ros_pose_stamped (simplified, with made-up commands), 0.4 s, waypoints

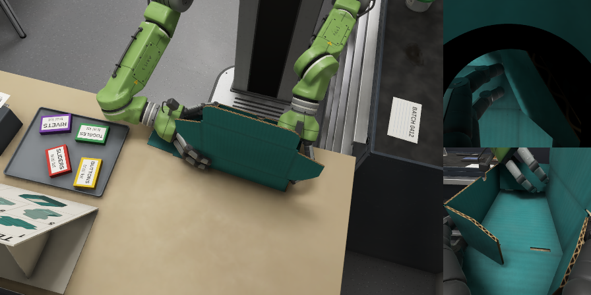R 526 -56 28, -2 97 -26, 100 4 5, 126, tips 19 -80 140, 18 77 142, -18 74 144, -18 -79 141. L 576 131 37, 73 -2 -68, 3 100 0, 34, tips 18 25 147, 18 -25 146, -18 -26 147, -18 25 146. Base. Camera 965 71 841, -45 -11 -88, -27 96 2
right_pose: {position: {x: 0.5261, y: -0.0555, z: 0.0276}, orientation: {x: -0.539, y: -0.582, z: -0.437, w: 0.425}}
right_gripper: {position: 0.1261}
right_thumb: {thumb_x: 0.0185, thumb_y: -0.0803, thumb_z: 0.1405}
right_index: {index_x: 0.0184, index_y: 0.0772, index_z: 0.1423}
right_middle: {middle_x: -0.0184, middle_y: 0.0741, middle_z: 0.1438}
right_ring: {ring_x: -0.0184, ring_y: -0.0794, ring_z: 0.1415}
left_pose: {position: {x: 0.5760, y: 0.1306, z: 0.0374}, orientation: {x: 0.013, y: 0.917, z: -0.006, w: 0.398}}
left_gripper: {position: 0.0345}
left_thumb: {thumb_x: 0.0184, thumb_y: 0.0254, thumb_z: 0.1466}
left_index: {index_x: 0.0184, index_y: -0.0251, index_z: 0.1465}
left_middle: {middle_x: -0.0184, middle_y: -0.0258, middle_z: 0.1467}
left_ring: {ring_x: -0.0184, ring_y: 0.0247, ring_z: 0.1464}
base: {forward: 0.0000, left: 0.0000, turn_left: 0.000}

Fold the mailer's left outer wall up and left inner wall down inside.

right_pose: {position: {x: 0.5257, y: -0.0544, z: 0.0273}, orientation: {x: -0.537, y: -0.586, z: -0.436, w: 0.423}}
right_gripper: {position: 0.1203}
right_thumb: {thumb_x: 0.0185, thumb_y: -0.0735, thumb_z: 0.1441}
right_index: {index_x: 0.0184, index_y: 0.0583, index_z: 0.1482}
right_middle: {middle_x: -0.0184, middle_y: 0.0572, middle_z: 0.1485}
right_ring: {ring_x: -0.0184, ring_y: -0.0584, ring_z: 0.1485}
left_pose: {position: {x: 0.5698, y: 0.1292, z: 0.0857}, orientation: {x: 0.012, y: 0.915, z: -0.006, w: 0.403}}
left_gripper: {position: 0.0734}
left_thumb: {thumb_x: 0.0184, thumb_y: 0.0446, thumb_z: 0.1466}
left_index: {index_x: 0.0184, index_y: -0.0442, index_z: 0.1466}
left_middle: {middle_x: -0.0184, middle_y: -0.0512, middle_z: 0.1456}
left_ring: {ring_x: -0.0184, ring_y: 0.0443, ring_z: 0.1464}
base: {forward: 0.0002, left: -0.0002, turn_left: 0.000}
